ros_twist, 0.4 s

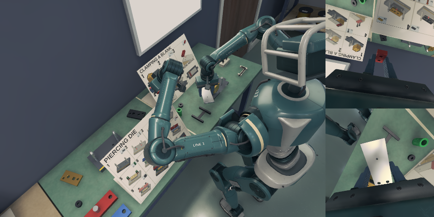R 405 56 947, 0 0 -100, 46 89 0, 54. L 440 339 1154, 56 15 -82, -26 96 0, 24. Base. Camera -170 618 1814, 57 -28 -77, -56 -82 -12

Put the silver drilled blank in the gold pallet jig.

right_twist: {linear: {x: 0.066, y: -0.147, z: 0.003}, angular: {x: 0.02, y: 0.02, z: 1.81}}
right_gripper: {position: 0.044}
left_twist: {linear: {x: 0.000, y: 0.000, z: 0.000}, angular: {x: 0.00, y: 0.00, z: 0.00}}
left_gripper: {position: 0.002}
cmd_vel: {linear: {x: 0.000, y: 0.000}, angular: {z: 0.000}}
